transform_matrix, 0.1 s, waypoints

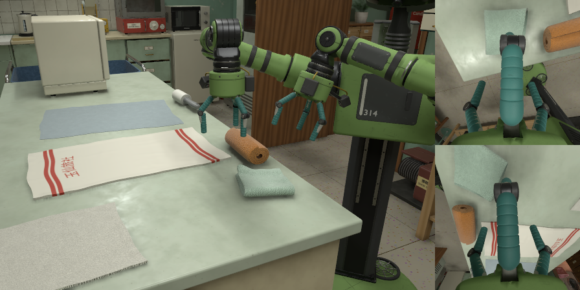R 417 -369 148, 7 5 -100, 100 -4 7, 102. L 335 -220 140, 23 -27 -94, -57 -82 10, 101. Camera 1226 -96 466, -87 -32 -38, -35 94 0
right matrix: 0.039 0.997 0.072 0.417 0.998 -0.042 0.051 -0.369 0.054 0.070 -0.996 0.148; gripper: 0.102
left matrix: 0.790 -0.570 0.228 0.335 -0.512 -0.816 -0.269 -0.220 0.339 0.095 -0.936 0.140; gripper: 0.101

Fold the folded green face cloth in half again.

right matrix: 0.040 0.999 0.008 0.432 0.999 -0.040 0.004 -0.380 0.005 0.008 -1.000 0.168
left matrix: 0.834 -0.539 0.114 0.338 -0.510 -0.834 -0.211 -0.201 0.209 0.118 -0.971 0.158; gripper: 0.102
